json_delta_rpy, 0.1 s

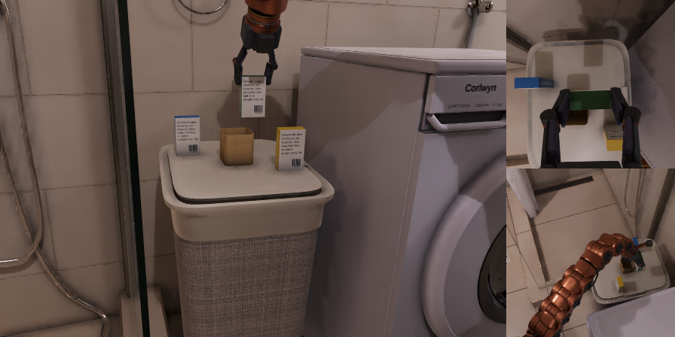R 727 357 793, 50 -5 -87, -9 -100 0, 54. Camera -131 657 893, 89 -32 -32, -33 -94 3

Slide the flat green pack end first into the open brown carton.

{"arm": {"position": {"x": -5.3, "y": 11.8, "z": -3.1}, "grip": 0.52}}
